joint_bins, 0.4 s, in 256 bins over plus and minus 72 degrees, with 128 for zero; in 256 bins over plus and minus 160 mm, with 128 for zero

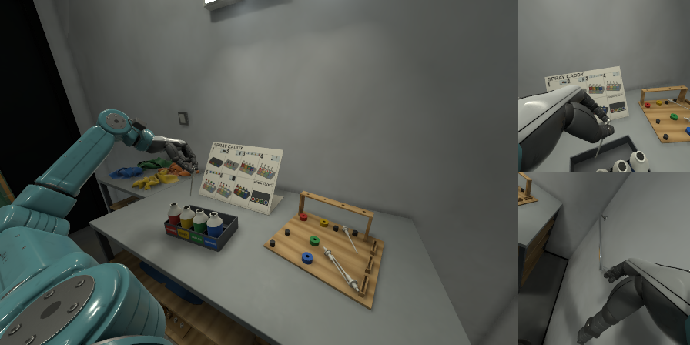R joints 32 88 47 122 104 -115 33, 332 -413 311, 0 0 -100, 100 0 0, 96, tips 15 -12 123, 21 106 124, 4 106 125. L joints 118 121 -64 88 111 -82 16, 305 634 267, 40 -45 -80, -82 -56 -9, 0, tips 15 -38 124, 16 -58 125, 7 -45 63. Torso joints 181. Base. Head 55 21. Camera 178 76 453, 53 77 -35, 82 -57 0

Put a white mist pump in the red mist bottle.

128 128 128 128 128 128 128 255 128 128 128 128 128 128 128 128 128 122 122 143 86 133 109 119 0 128 128 128 128 128 128 128 128 128 128 128 128 128 128 128
